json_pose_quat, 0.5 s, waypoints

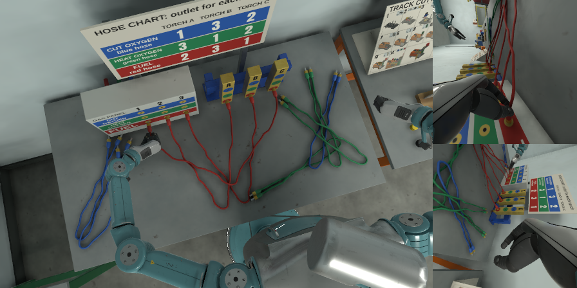R 447 -391 254, 57 -30 -76, 46 89 0, 10, tips 15 29 124, 15 65 125, 7 44 74. L 584 408 83, 73 -4 -69, 6 100 0, 0, tips 14 -39 126, 16 -56 126, 6 -45 62. Base. Camera 268 243 1274, 18 -5 -98, -27 -96 0
{"right": {"position": [0.447, -0.391, 0.254], "rotation": [0.333, 0.223, 0.913, -0.082], "gripper": 0.010, "thumb": [0.015, 0.029, 0.124], "index": [0.015, 0.065, 0.125], "middle": [0.007, 0.044, 0.074]}, "left": {"position": [0.584, 0.408, 0.083], "rotation": [0.397, 0.027, 0.918, -0.012], "gripper": 0.000, "thumb": [0.014, -0.039, 0.126], "index": [0.016, -0.056, 0.126], "middle": [0.006, -0.045, 0.062]}, "base": [0.000, 0.000, 0.000]}

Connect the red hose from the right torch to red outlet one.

{"right": {"position": [0.448, -0.391, 0.253], "middle": [0.006, 0.043, 0.074]}, "left": {"position": [0.601, 0.407, 0.083], "rotation": [0.401, 0.029, 0.916, -0.010], "thumb": [0.019, -0.075, 0.109], "index": [0.023, -0.022, 0.108]}}
